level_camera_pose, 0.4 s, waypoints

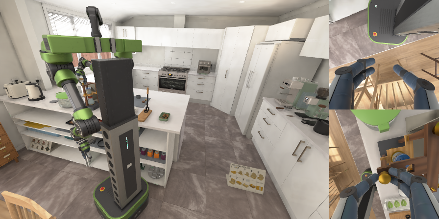R -914 447 1536, 0 100 0, 36 0 93, 22, tips 0 -20 146, 12 18 147, -12 19 148. L -564 835 799, 0 100 0, 78 0 -62, 40, tips 0 29 145, 12 -28 146, -12 -28 146. Base. Camera 1675, 2 44 90, 100 -4 0
R272612634500600500536500593022t500500500i500500500m500500500 L359709450500600500578500438040t500500500i500500500m500500500 B500500500

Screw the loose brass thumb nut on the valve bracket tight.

R272612634500600500549500587002t500525489i500484494m500481492 L359709450500600500578500438039i500501500m500501500 B499500500
